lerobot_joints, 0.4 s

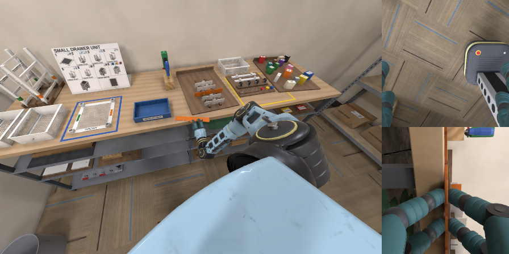R joints 42 51 -113 82 -41 -91 148, 470 -414 781, 88 -48 0, 0 0 100, 0, tips 19 -6 131, 19 8 131, -19 8 131, -19 -6 130. L joints 3 103 18 106 -71 106 -70, 377 426 1142, 0 0 -100, 0 -100 0, 112, tips 19 66 131, 19 -66 131, -19 -66 131, -19 66 131. Torso joints 712. Base. Head -41 53. Camera 108 -49 1404, 45 -40 -80, -66 -75 0
{"right_j1.pos": 42.0, "right_j2.pos": 50.6, "right_j3.pos": -113.1, "right_j4.pos": 82.5, "right_j5.pos": -41.5, "right_j6.pos": -91.1, "right_j7.pos": 147.7, "right_grip.pos": 0, "right_thumb_x.pos": 18.6, "right_thumb_y.pos": -5.8, "right_thumb_z.pos": 130.8, "right_index_x.pos": 18.6, "right_index_y.pos": 7.9, "right_index_z.pos": 131.1, "right_middle_x.pos": -18.6, "right_middle_y.pos": 7.8, "right_middle_z.pos": 130.9, "right_ring_x.pos": -18.6, "right_ring_y.pos": -6.1, "right_ring_z.pos": 130.4, "left_j1.pos": 2.5, "left_j2.pos": 103.3, "left_j3.pos": 18.1, "left_j4.pos": 105.7, "left_j5.pos": -70.9, "left_j6.pos": 105.6, "left_j7.pos": -69.9, "left_grip.pos": 100, "left_thumb_x.pos": 18.6, "left_thumb_y.pos": 66.1, "left_thumb_z.pos": 131.1, "left_index_x.pos": 18.6, "left_index_y.pos": -66.1, "left_index_z.pos": 131.0, "left_middle_x.pos": -18.6, "left_middle_y.pos": -66.1, "left_middle_z.pos": 131.0, "left_ring_x.pos": -18.6, "left_ring_y.pos": 66.1, "left_ring_z.pos": 131.0, "t1.pos": 711.8, "forward.pos": 0.0, "left.pos": 0.0, "turn_left.pos": 0.0, "pan.pos": -41.5, "tilt.pos": 52.8}

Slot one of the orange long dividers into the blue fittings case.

{"right_j1.pos": 52.0, "right_j2.pos": 65.3, "right_j3.pos": -112.5, "right_j4.pos": 104.1, "right_j5.pos": -34.8, "right_j6.pos": -82.2, "right_j7.pos": 136.5, "right_grip.pos": 0, "right_thumb_x.pos": 18.6, "right_thumb_y.pos": 11.7, "right_thumb_z.pos": 121.1, "right_index_x.pos": 18.6, "right_index_y.pos": -18.9, "right_index_z.pos": 115.2, "right_middle_x.pos": -18.6, "right_middle_y.pos": -17.9, "right_middle_z.pos": 115.4, "right_ring_x.pos": -18.6, "right_ring_y.pos": 17.9, "right_ring_z.pos": 115.5, "left_j1.pos": 2.6, "left_j2.pos": 103.3, "left_j3.pos": 18.2, "left_j4.pos": 105.6, "left_j5.pos": -70.8, "left_j6.pos": 105.7, "left_j7.pos": -69.9, "left_grip.pos": 100, "left_thumb_x.pos": 18.6, "left_thumb_y.pos": 66.1, "left_thumb_z.pos": 131.1, "left_index_x.pos": 18.6, "left_index_y.pos": -66.1, "left_index_z.pos": 131.0, "left_middle_x.pos": -18.6, "left_middle_y.pos": -66.1, "left_middle_z.pos": 131.0, "left_ring_x.pos": -18.6, "left_ring_y.pos": 66.1, "left_ring_z.pos": 131.0, "t1.pos": 711.0, "forward.pos": 0.0, "left.pos": 0.0, "turn_left.pos": 0.0, "pan.pos": -41.3, "tilt.pos": 52.7}
